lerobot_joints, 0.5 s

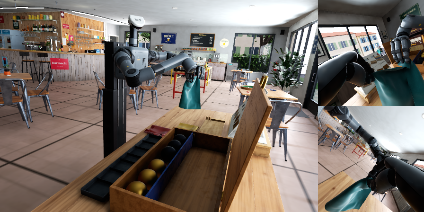R joints 46 50 -29 105 120 -67 -50, 518 -20 310, -6 50 -86, -11 85 51, 0, tips 18 47 120, 25 59 125, 6 55 124, -13 51 121. L joints 38 90 -41 127 112 -10 -4, 560 131 324, 23 -62 -75, -68 45 -58, 0, tips 14 -43 123, 24 -49 125, 6 -50 126, -13 -48 121. Torso joints 681. Base. Camera 849 -1445 495, -35 90 -26, 93 37 6
{"right_j1.pos": 45.6, "right_j2.pos": 49.9, "right_j3.pos": -28.8, "right_j4.pos": 104.6, "right_j5.pos": 120.4, "right_j6.pos": -66.9, "right_j7.pos": -50.1, "right_grip.pos": 0, "right_thumb_x.pos": 18.0, "right_thumb_y.pos": 47.4, "right_thumb_z.pos": 120.2, "right_index_x.pos": 24.5, "right_index_y.pos": 58.7, "right_index_z.pos": 125.3, "right_middle_x.pos": 5.6, "right_middle_y.pos": 54.6, "right_middle_z.pos": 123.8, "right_ring_x.pos": -12.9, "right_ring_y.pos": 50.7, "right_ring_z.pos": 121.1, "left_j1.pos": 38.0, "left_j2.pos": 89.6, "left_j3.pos": -40.8, "left_j4.pos": 127.3, "left_j5.pos": 112.3, "left_j6.pos": -9.8, "left_j7.pos": -4.2, "left_grip.pos": 0, "left_thumb_x.pos": 13.9, "left_thumb_y.pos": -43.1, "left_thumb_z.pos": 123.0, "left_index_x.pos": 23.7, "left_index_y.pos": -49.4, "left_index_z.pos": 124.6, "left_middle_x.pos": 5.6, "left_middle_y.pos": -50.4, "left_middle_z.pos": 125.6, "left_ring_x.pos": -12.6, "left_ring_y.pos": -47.8, "left_ring_z.pos": 121.3, "t1.pos": 681.1, "forward.pos": 0.0, "left.pos": 0.0, "turn_left.pos": 0.0}

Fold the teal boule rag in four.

{"right_j1.pos": 37.0, "right_j2.pos": 52.8, "right_j3.pos": -26.4, "right_j4.pos": 111.4, "right_j5.pos": 117.3, "right_j6.pos": -53.9, "right_j7.pos": -45.7, "right_grip.pos": 0, "right_thumb_x.pos": 22.0, "right_thumb_y.pos": 71.9, "right_thumb_z.pos": 105.7, "right_index_x.pos": 22.4, "right_index_y.pos": 35.5, "right_index_z.pos": 114.6, "right_middle_x.pos": 5.6, "right_middle_y.pos": 46.2, "right_middle_z.pos": 118.8, "right_ring_x.pos": -13.0, "right_ring_y.pos": 50.7, "right_ring_z.pos": 121.1, "left_j1.pos": 38.9, "left_j2.pos": 90.8, "left_j3.pos": -43.8, "left_j4.pos": 130.9, "left_j5.pos": 66.5, "left_j6.pos": -10.0, "left_j7.pos": 37.7, "left_grip.pos": 0, "left_thumb_x.pos": 22.0, "left_thumb_y.pos": -78.2, "left_thumb_z.pos": 103.3, "left_index_x.pos": 21.8, "left_index_y.pos": -26.4, "left_index_z.pos": 111.9, "left_middle_x.pos": 5.6, "left_middle_y.pos": -37.1, "left_middle_z.pos": 118.1, "left_ring_x.pos": -13.1, "left_ring_y.pos": -48.2, "left_ring_z.pos": 120.9, "t1.pos": 681.0, "forward.pos": 0.1, "left.pos": 0.0, "turn_left.pos": 0.0}
